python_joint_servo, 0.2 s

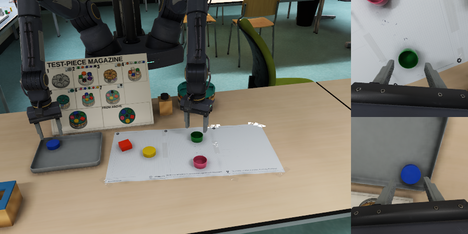R joints 19 52 -11 91 -19 30 -18, 472 -379 61, 0 0 -100, 16 -99 0, 58. L joints -4 68 -8 74 -20 41 -24, 571 167 59, 0 0 -100, -65 -76 0, 64. Torso joints 581. Base. Camera 1516 -111 722, -83 17 -53, 22 97 -3
right.servo_j([0.328, 0.915, -0.196, 1.582, -0.324, 0.520, -0.323])
right.gripper.move(0.058)
left.servo_j([-0.069, 1.181, -0.134, 1.287, -0.355, 0.708, -0.414])
left.gripper.move(0.064)
torso.move(0.581)
base.move(0.000, 0.000, 0.000)

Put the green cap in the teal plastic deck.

right.servo_j([0.328, 0.916, -0.196, 1.581, -0.323, 0.521, -0.323])
left.servo_j([-0.067, 1.183, -0.134, 1.284, -0.355, 0.710, -0.415])
base.move(0.000, 0.000, 0.001)
